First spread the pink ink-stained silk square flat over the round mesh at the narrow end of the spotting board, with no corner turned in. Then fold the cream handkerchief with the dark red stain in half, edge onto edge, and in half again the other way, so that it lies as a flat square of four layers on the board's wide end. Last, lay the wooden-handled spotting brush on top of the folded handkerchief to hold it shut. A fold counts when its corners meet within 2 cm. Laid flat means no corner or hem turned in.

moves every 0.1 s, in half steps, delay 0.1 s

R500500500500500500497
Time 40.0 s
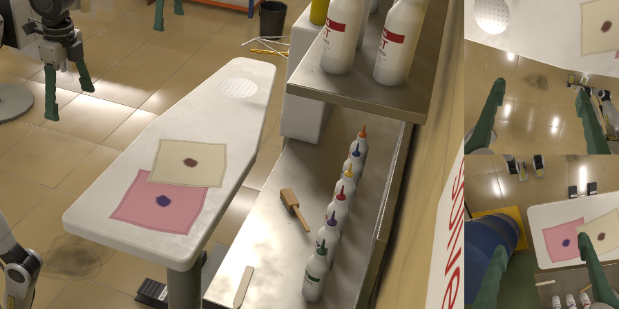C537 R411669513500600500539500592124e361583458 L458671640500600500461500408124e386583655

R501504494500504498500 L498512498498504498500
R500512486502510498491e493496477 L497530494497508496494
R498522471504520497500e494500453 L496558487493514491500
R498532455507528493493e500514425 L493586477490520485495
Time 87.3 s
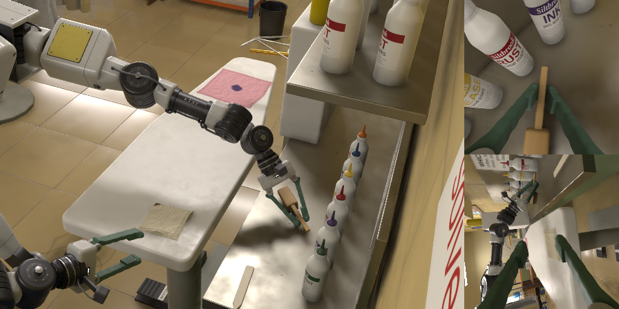C537 R453727458566531568489594467050e332692375 L558756509551570450414544474010e444686568

L498474500
L494452499500500502500
L488436498499498504500
L476430497497494506500e516444561
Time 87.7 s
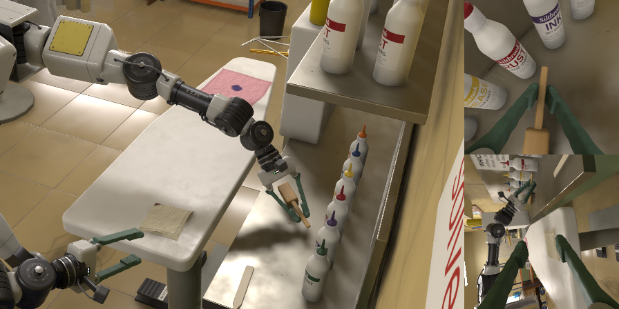C537 R453727458566531568489594467050e332692375 L557751508551569450414544474010e446680574

L461434491497488508500e512456566
L453438490495484507500e510466564
L439446486495482509500e504478559
L426458482494482511500
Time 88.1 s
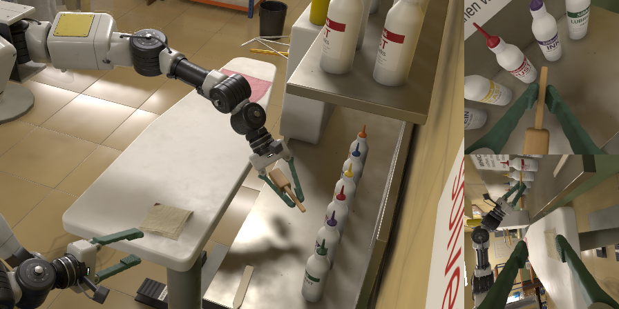C537 R453727458566531568489594467050e332692375 L550736507553570453415540465010e449670589

L412470479494480511500
L402476475493478511500
L394488474493478511500
L394498474492476513500
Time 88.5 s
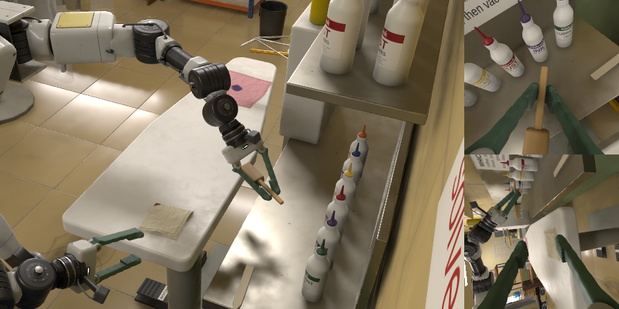C537 R453727458566531568489594467050e332692375 L531728503555572457420532450010e450667599

L393504472492476513500e500498484
L393510472494476513500e501494476
L393516472494476513500e501498464
L395520472494476513500e500502454
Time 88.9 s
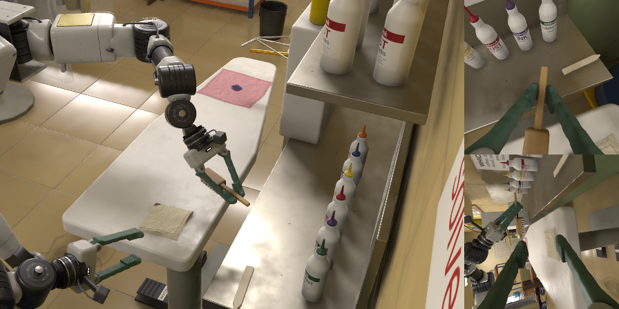C537 R453727458566531568489594467050e332692375 L508727497557574463428523435010e450667598

L397532472494480513500e497490447
L400544475496482512500e494472441
L424554482499488508500e494482451
L455560490e496508469
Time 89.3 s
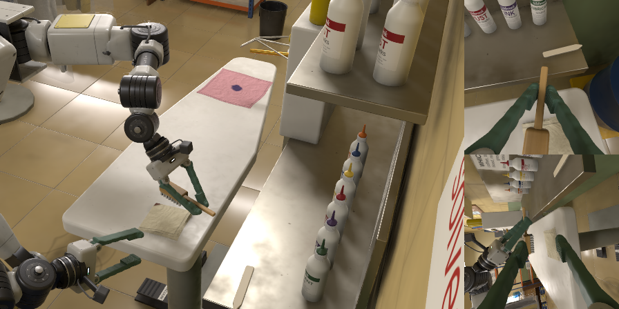C537 R453727458566531568489594467050e332692375 L486733491556576468438514423010e449665588

L480552495
L494534499500500502500
L498518502
hold
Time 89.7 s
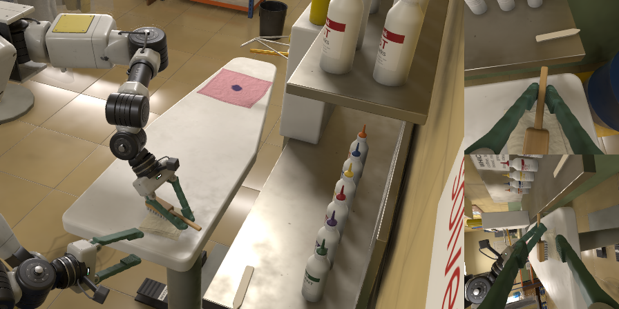C537 R453727458566532568489594467050e331692375 L480743490556577469439513422010e449668583

L500500500
hold
hold
L500500500
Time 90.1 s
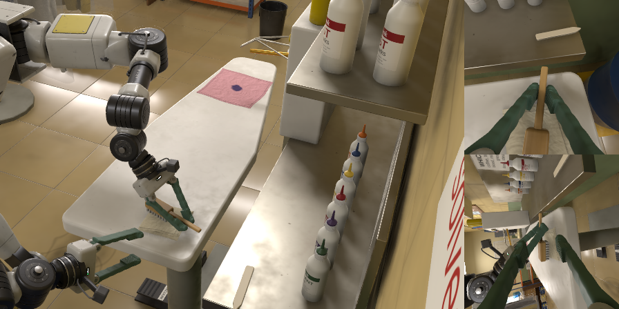C537 R453727458566531568489594467050e332692375 L480744490556577469439513422010e449668584

L500500498
L507502493
L511506489
L511510491
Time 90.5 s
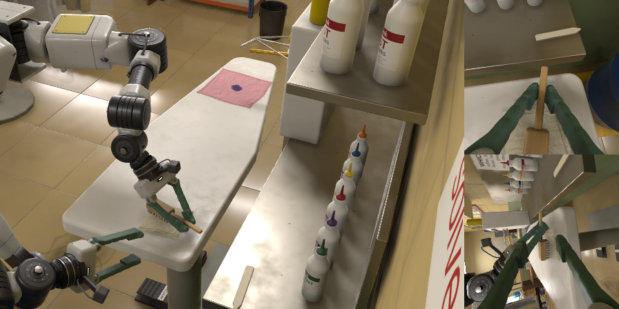C537 R453727458566531568489594467050e332692375 L481744489556577469439513422010e449668583

L507512495
L502506496
hold
hold
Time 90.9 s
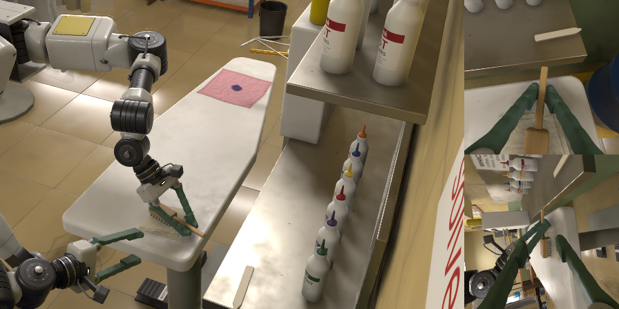C537 R453727458566531568489594467050e332692375 L482746488556577469439513422010e449670582

hold
L500500502500500500518
hold
L500500500
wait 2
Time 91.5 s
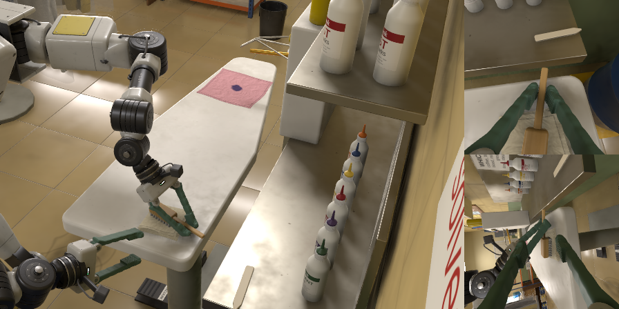C537 R453727458566531568489594467050e332692375 L482746488556577469439513422019e449670582

hold
L500498502
L494492503
L487480508
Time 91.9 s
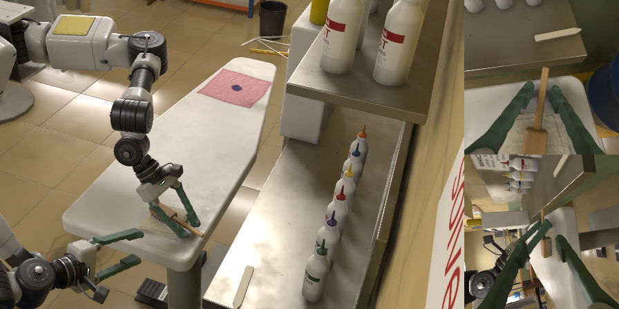C537 R453727458566531568489594467050e332692375 L482745488556577469439513422028e449670582

L478460515e502468512
L473444525500500500508e498436514
L475432539e491406523
L485430553500500500517e489396539
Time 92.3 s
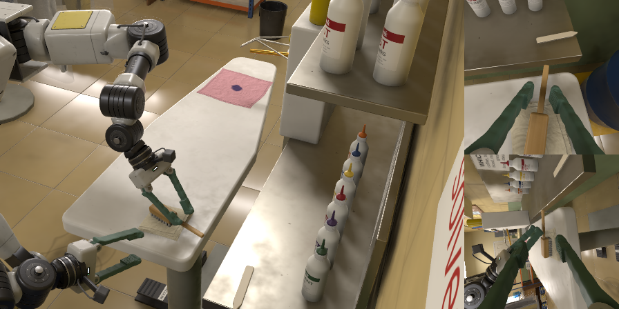C537 R453727458566531568489594467050e332692375 L477736492556577469439513422028e449662585

L498434564e490426561
L509440572502500502509e488442575
L516448579e487458581
L519454573e488474579
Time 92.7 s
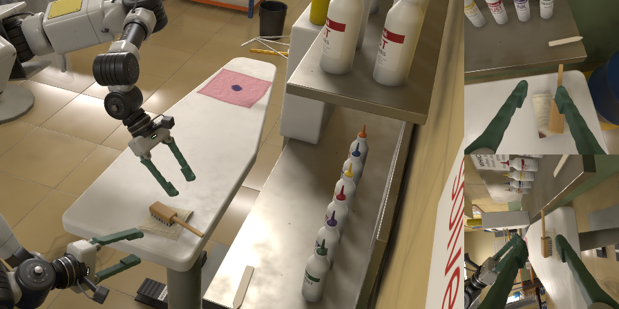C537 R453727458566531568490594467050e332692375 L477721507556577469439513422050e446644597

L513468552
L508482529
L505494511
hold
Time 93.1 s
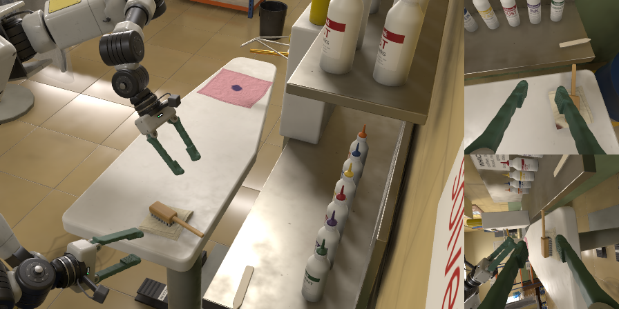C537 R453727458566531568489594467050e332692375 L479715517556577469439512422050e444641611

hold
L500500500
hold
hold
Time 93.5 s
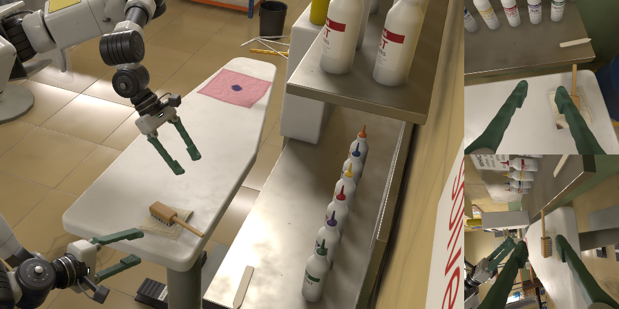C537 R453727458566531568489594467050e332692375 L479715517556577469439513422050e444641611

L500500500
hold
hold
hold
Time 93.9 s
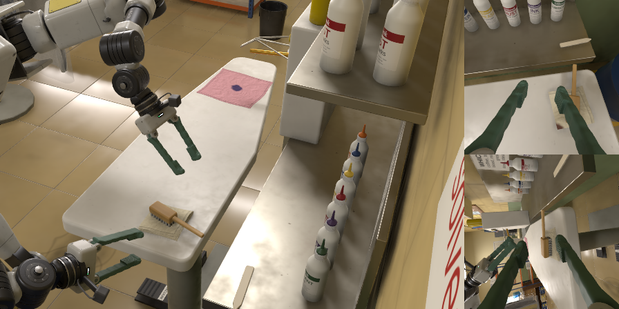C537 R453727458566531568489594467050e332692375 L479715517556577469439513422050e444641611

done
